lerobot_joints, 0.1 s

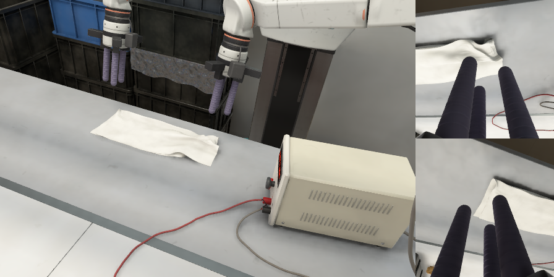R joints 93 100 79 130 -80 -85 -9, 455 -449 105, 26 -1 -97, -88 42 -24, 32. L joints 98 8 76 111 -76 -89 137, 456 -133 106, 24 -7 -97, -9 99 -9, 32. Torso joints 685. Camera 1153 67 569, -75 -24 -62, -36 93 8
{"right_j1.pos": 92.8, "right_j2.pos": 100.0, "right_j3.pos": 79.2, "right_j4.pos": 129.6, "right_j5.pos": -79.5, "right_j6.pos": -84.5, "right_j7.pos": -8.9, "right_grip.pos": 28, "left_j1.pos": 98.3, "left_j2.pos": 8.2, "left_j3.pos": 76.3, "left_j4.pos": 111.1, "left_j5.pos": -75.7, "left_j6.pos": -88.9, "left_j7.pos": 137.0, "left_grip.pos": 28, "t1.pos": 684.9}

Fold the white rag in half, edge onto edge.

{"right_j1.pos": 92.1, "right_j2.pos": 96.3, "right_j3.pos": 77.4, "right_j4.pos": 127.5, "right_j5.pos": -83.7, "right_j6.pos": -80.3, "right_j7.pos": -14.7, "right_grip.pos": 24, "left_j1.pos": 94.3, "left_j2.pos": 6.2, "left_j3.pos": 77.2, "left_j4.pos": 105.4, "left_j5.pos": -81.1, "left_j6.pos": -83.9, "left_j7.pos": 140.2, "left_grip.pos": 24, "t1.pos": 685.5}
